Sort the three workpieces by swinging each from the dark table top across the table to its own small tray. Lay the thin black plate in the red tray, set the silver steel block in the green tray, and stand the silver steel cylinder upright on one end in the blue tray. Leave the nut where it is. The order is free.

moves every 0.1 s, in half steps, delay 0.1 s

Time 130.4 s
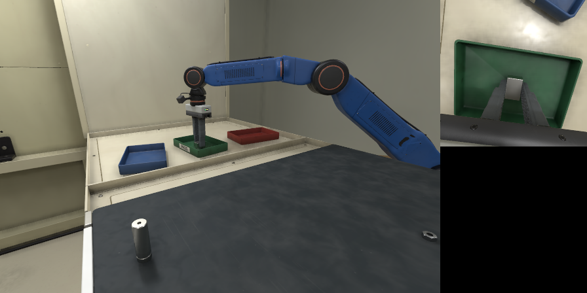C518 R479570472500600500438500579030

hold
R501496502
R501496502
R501498502
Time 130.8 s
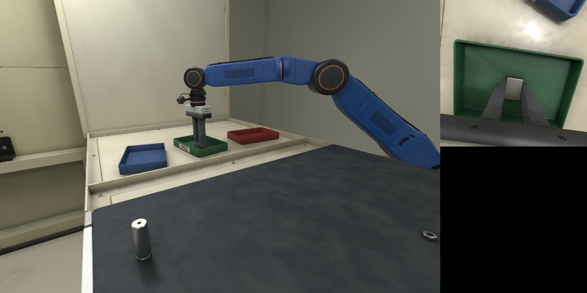C518 R479571472500600500438500579030

hold
R503498500
hold
R501494502
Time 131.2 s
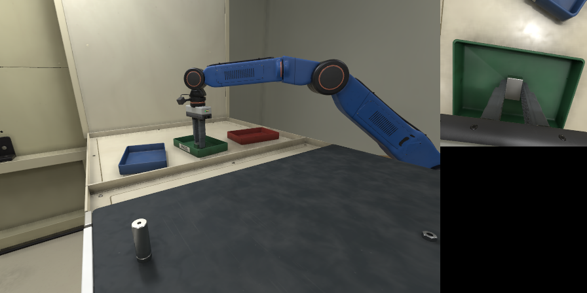C518 R479571472500600500438500579030

R501494502
hold
R503494500
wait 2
R503496500500500500526
hold
R502496499
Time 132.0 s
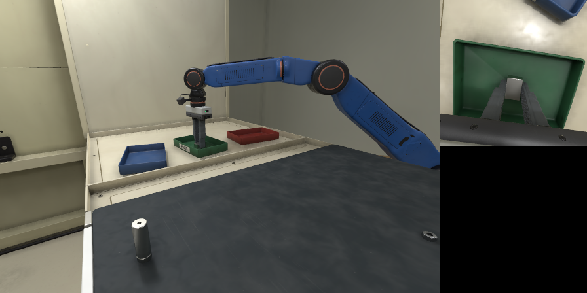C518 R479571472500600500438500579030

hold
hold
hold
R503496500498500501500
hold
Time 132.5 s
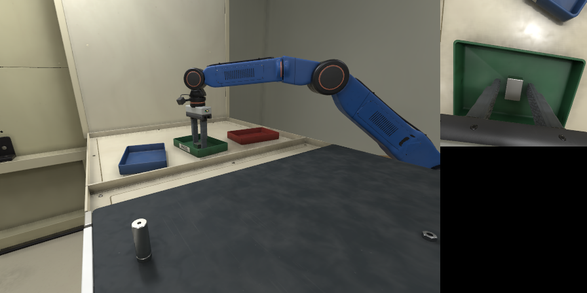C518 R479571472500600500438500579056

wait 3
R501496502
hold
R501498502
hold
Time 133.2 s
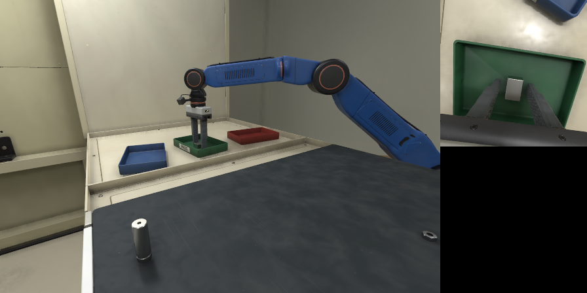C518 R479572472500600499438501579056

hold
hold
R501492502
R503486500
R503476500
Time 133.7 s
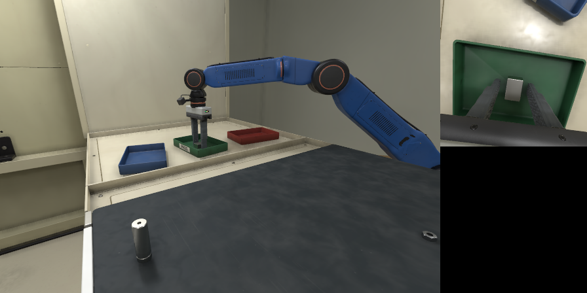C518 R479572472500600499438501579056

R503466500
R500452497
R499440490
R495432473
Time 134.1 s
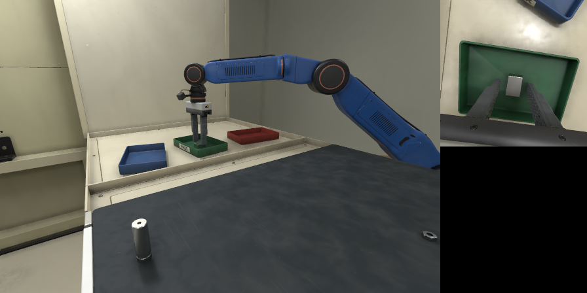C518 R479566472500600499438501579056

R492432454500500500504
R487440432500500503500
R485448418497502505503
R488454405495502507500
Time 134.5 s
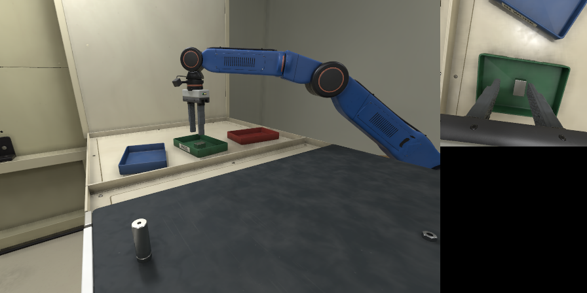C518 R477553463499600499438500579060

R489458404494504508500
R488464400492504509500
R488468400490504513500
R490474398489504515506
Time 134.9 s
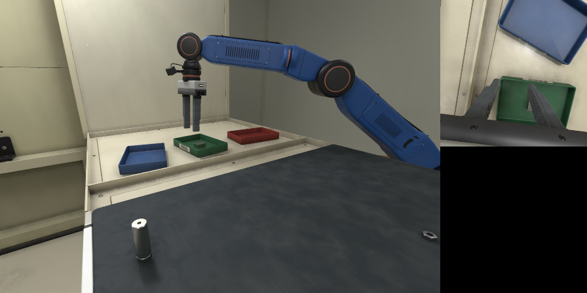C518 R474546446495600496440500580059

R493474396490504516504
R494480397489506518500
R497480398487506519505
R498482399487506519500
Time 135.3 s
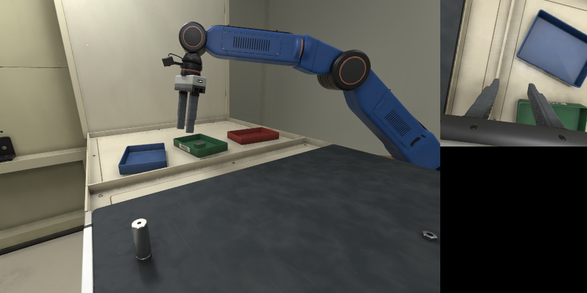C518 R472542422483598490443499582065

R497486395489506518500
R502484394487506519500
R504486400487506519500
R508482404487506519500
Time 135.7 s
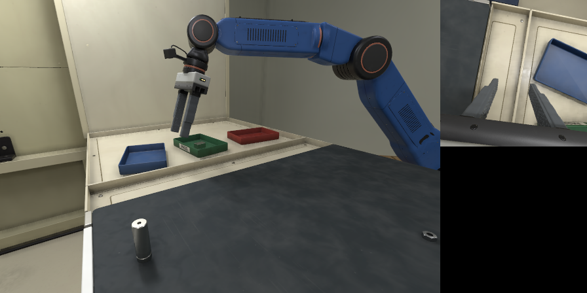C518 R471540400471594483447499585064

R509484403489506518500
R512482403490504516505
R514480402489504515500
R515482401490504513500
